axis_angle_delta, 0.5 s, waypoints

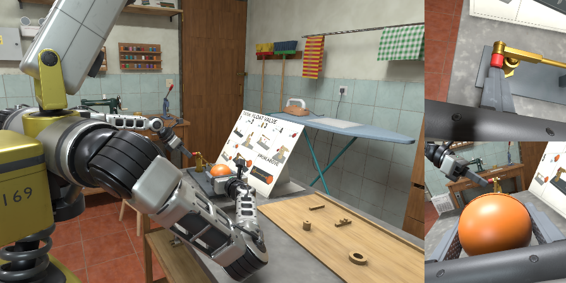R 580 -34 91, 53 85 0, 85 -53 0, 79. L 680 201 90, 60 -36 -72, -52 -86 0, 0. Base. Camera -220 -601 472, 77 58 -26, 60 -80 1

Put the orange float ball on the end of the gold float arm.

right position: 0.8 0.9 -0.1; gripper: 7.1
left position: 0.0 0.0 0.0; gripper: 0.0
base: 0.0 0.0 0.0
